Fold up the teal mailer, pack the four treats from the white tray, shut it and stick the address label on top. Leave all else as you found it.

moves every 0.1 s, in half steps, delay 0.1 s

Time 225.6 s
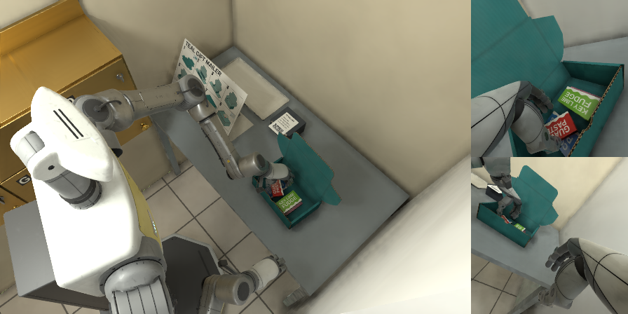C562 R519799301511599506586488550047t513519634i524583635m506583635r489583631e458754200 L537822385502600498402502480057t513486634i525413636m507413636r489412632e451733430

Le447568473
Le448570465
Le449570457
Le452566449
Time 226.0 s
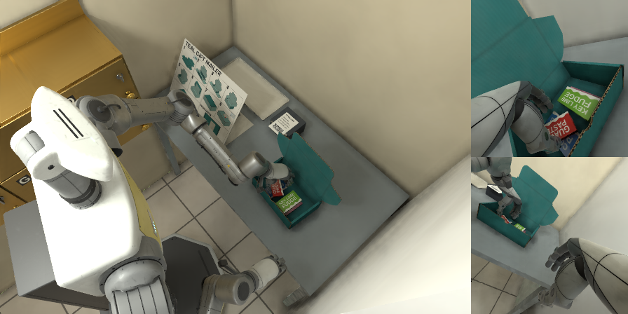C562 R519799301511599506586488550047t513519634i524583635m506583635r489583631e458754200 L537822385502600498402502480057t513486634i525413636m507413636r489412632e439747423

Le458562440
Le461560432
Le467554429
Le479536449
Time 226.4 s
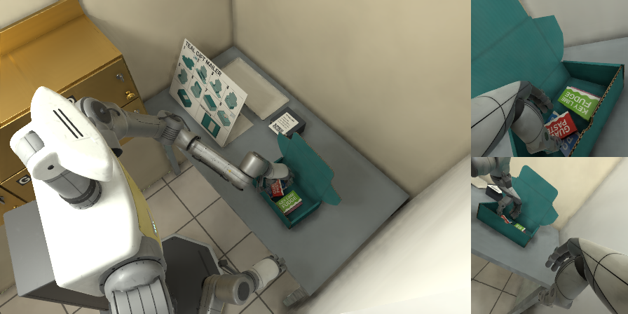C562 R519799301511599506586488550047t513519634i524583635m506583635r489583631e458754200 L537822385502600498402502480057t513486634i525413636m507413636r489412632e430760410

hold
hold
hold
hold
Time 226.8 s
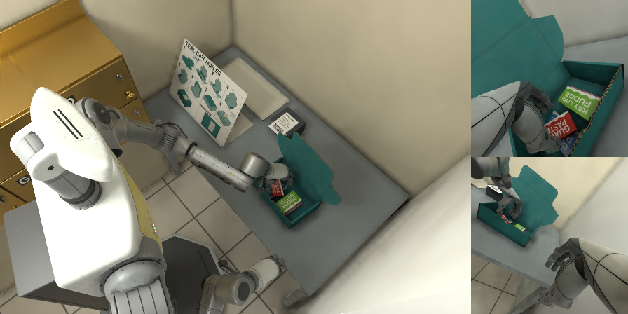C562 R519799301511599506586488550047t513519634i524583635m506583635r489583631e458754200 L537822385502600498402502480057t513486634i525413636m507413636r489412632e429762407

R535498527501504504500t500498500i500502500m500502500r500502500 L495500495495490503500t500498500i500502500m500502500r500502500
R571496554501510508500t499494500i500506500m500506500r500506500 L493502491493480507500t501495500i500505500m500505500r500505500
R584496566501512510500t499491500i500509500m500509500r500509500 L495506489491476509500i500505500m500505500r500505500
R582498566500510512500t498490500i500510500m500510500r500510500e588524577 L495506489491476509500t501495500i500505500m500505500r500505500
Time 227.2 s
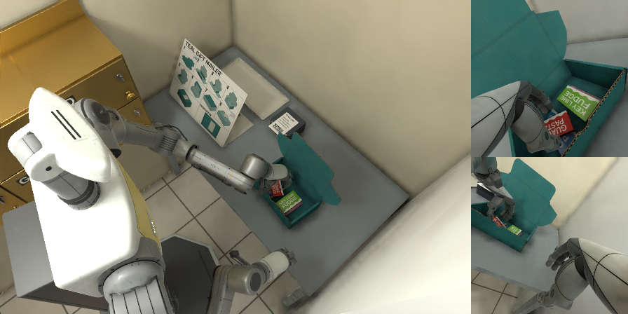C562 R532799311506600506589492545059t513514634i525588635m506589635r489589631e470760211 L536823383499600493405497468049t513482634i525417636m507417636r489416632e430763403

R580496563501510510500t498489500i500510500m500510500r500511500e589514575 L489504488493476507500t500499500i500501500m500501500
R581496560503510508500t498489500i500511500m500511500r500511500 L489502488493478507500t501491498i499505499m500503499
R581496560503512510500t498489499i500511500m500511500r500511500 L489502488491478509500t500499500i500501500m500501500
R580496561503512510500t498490499i500510500m500511500r500509500 L491504491491478507500t500496500i500503500m500502500e514500488
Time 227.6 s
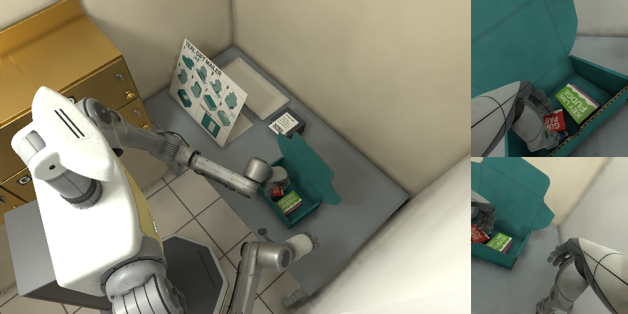C562 R550799324497600507593500538087t510500634i525603635m506603635r489603631e488763228 L534824380494599486413488453039t514476633i524421635m507420635r489419632e431765397

R580496561503510508500t499491499i500507500m500509500r500508500 L495502493495486503500t500502500i500499500m499500500e512496498
R580496563503510508500t499495500i500504500m500505500 L498498498500496502500t500502500
R580494561507508509500i500502500
R581494560513506510500
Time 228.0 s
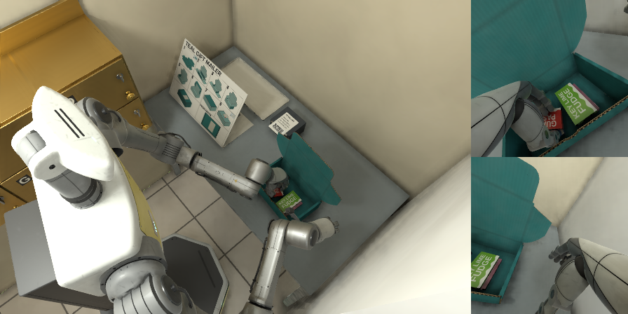C562 R569799339489599510595507531104t509491633i525611635m507611635r489611631e502760246 L534824379493598484416486448040t514477634i525420635m506420635r489419632e432764397

R583496558521504511500 L496498499t500503500m501500500
R578496553523502511500e553470554
R547496529515502506500 Lt500503500
R515496508 L498498500t500502501
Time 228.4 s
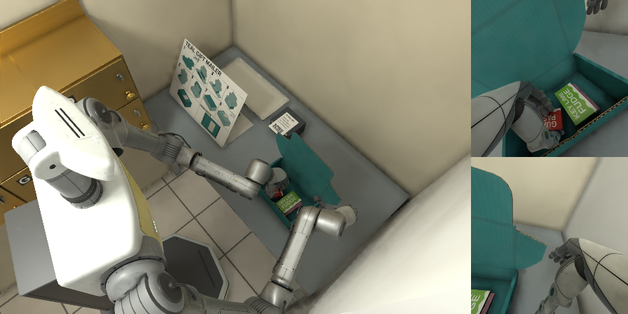C562 R584798350480595523594512531103t509491633i525611635m507611635r489611631e512755257 L534825379493598484416486448043t514479634i524420635m507420635r489419632e432765397

Lt500500501
hold
Lt500499500
R498500500
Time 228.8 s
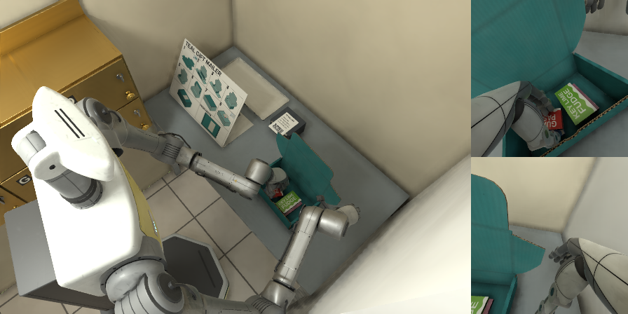C562 R584798350481595524595511531103t509491633i525611635m507611635r489611631e512755257 L534824379493598484416486448042t514478635i524420635m507420635r489419632e432765397

R500502500
R500502500
hold
hold
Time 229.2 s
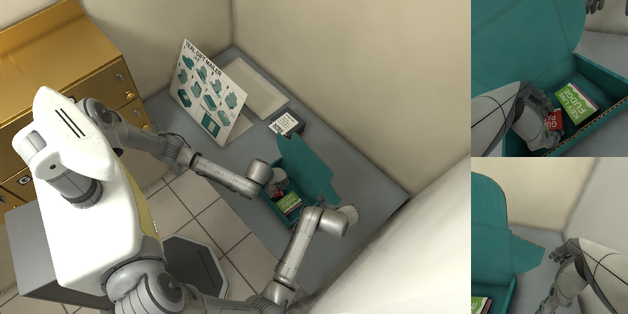C562 R584798350481595524595511531103t509491633i525611635m507611635r489611631e512755257 L534824379493598484416486448042t514478634i524420635m507420635r489419632e432765397

hold
L498504500
L498508500
L498506500
hold
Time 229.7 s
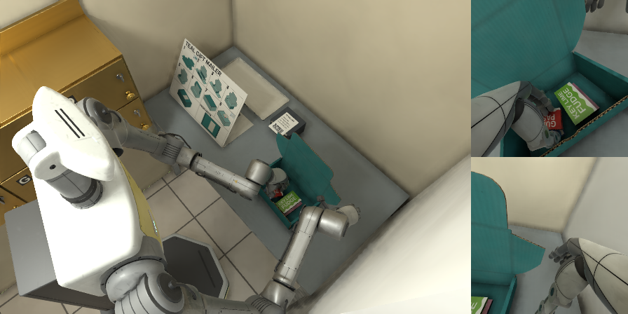C562 R584798350482595524595511531103t509491633i525611635m507611635r489611631e512755257 L534826379493598484416486448041t514478634i524420635m507421635r489419632e432765397

hold
R476502515504490503500
R454504526505480505500 L498504500m499499501
R447504507503482506500 L496508499
R446502481499486506500 L496512499m500498502
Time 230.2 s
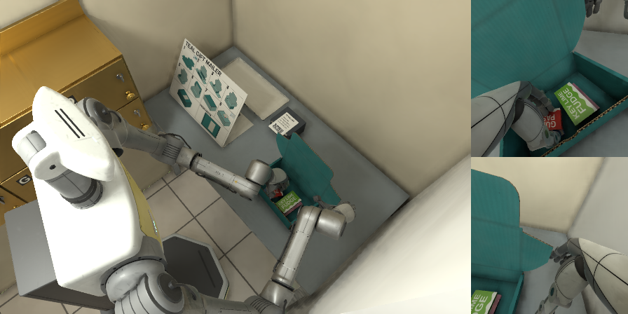C562 R578799353477594524591512539104t509491633i524611635m507611635r489611631e511756255 L534826379494599484416486448041t514478634i524421635m506422634r489419632e432765396

R442504464497488506500 L496514499m500497502
R441506458495490505500 L494516499i501499501
R440510464495486503500i502498501 L494518499i501498501m500495503
R441512474498482498500 L494520501m500494503
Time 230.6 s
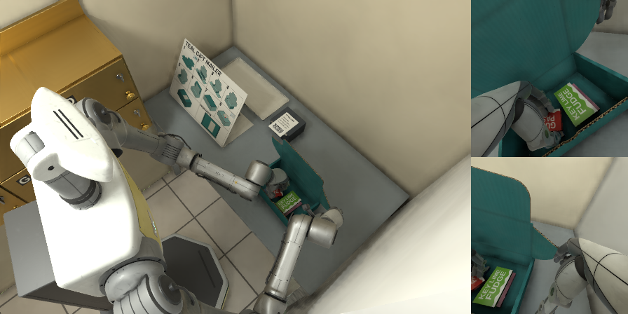C562 R565800344473594520587516546104t509491633i525613635m506611635r489611631e505758245 L534826379495599485416487447039t514478634i524422635m506423634r489420631e433765396

R440512496506484489500 Li501496501
R443508518513484482500i500495502 Lm501492503r500499500
R456502542515486478500i500494502 Lm501491504
R472496557517488476500i500494502 L492520499i501494502m501490504
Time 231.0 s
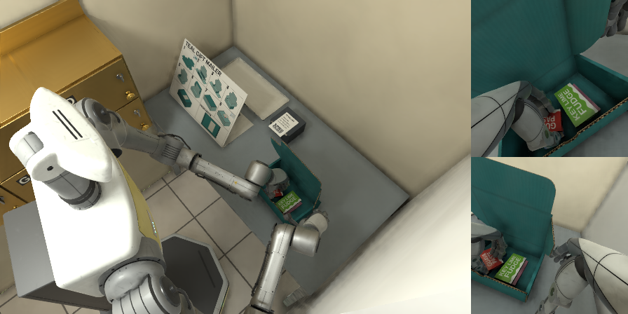C562 R553802345480595522582504557104t509491633i525612635m506611635r489611631e496763240 L535826379495599485416488447039t514478634i525423635m506424634r489420631e433765396

R491498565520490474500 Lm500489504r500499500
R505500567520492474500
R518504561519494478500 Li501493501m500488504
R527506552516494484500i502503499
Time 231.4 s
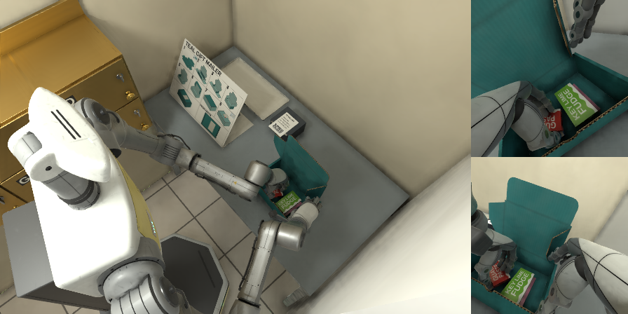C562 R552802358496594534577481561101t509491633i524606637m506611635r489611631e491767248 L534826379496599485416488447039t514478634i524422636m506423635r489419631e433765396

R529506542512496487500i502504498 Li502493501m501488504r500501500
R526506534507498491500i502505498 Lm501487504
R516504518505500495500i501508497 Li502492501m501486504
Ri500507498 L494520499
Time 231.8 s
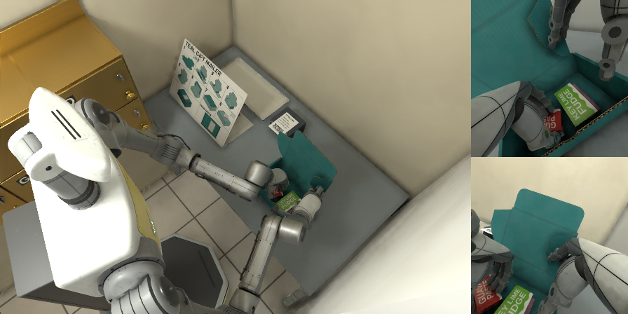C562 R558803366502591541573470561100t509491633i526606637m507610635r489611631e492767254 L534826379495599485416488447040t514478634i525422635m507423634r489420631e433765396

R502500502i499505499 Lm500485504
Ri499505498m500502500 Li501492501
Ri499505498 Lm500485504
Rm500502500 Lm500485504
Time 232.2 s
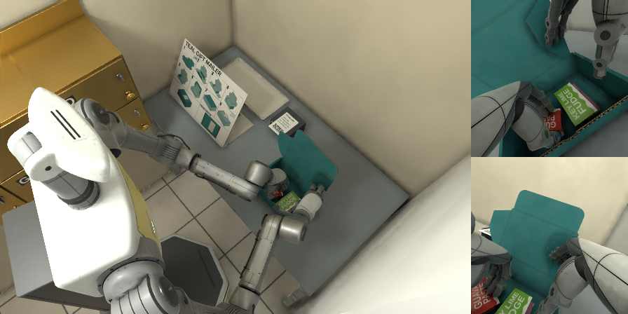C562 R558803367503591542573469561102t509491633i525609636m506610635r489611631e491767254 L534826379495599485416488447041t514478634i525421636m506422635r489420631e433765396

Ri500505499 Lm501484504
hold
Li501493500
Rm500499500 Lm501483504
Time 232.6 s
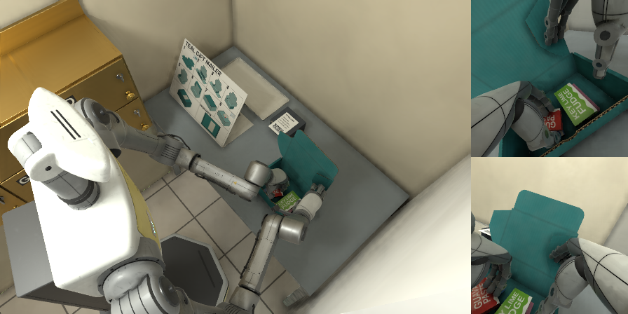C562 R558803367503591542573470561104t509491633i525611635m507612635r489611631e491767254 L534826379495599485416488447041t514478634i525420635m506422634r489420631e433765396

hold
Lm501483505
hold
Li501495501m501482505
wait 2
Ri501502499 Li500496501m501481505
hold
Li500497501
hold
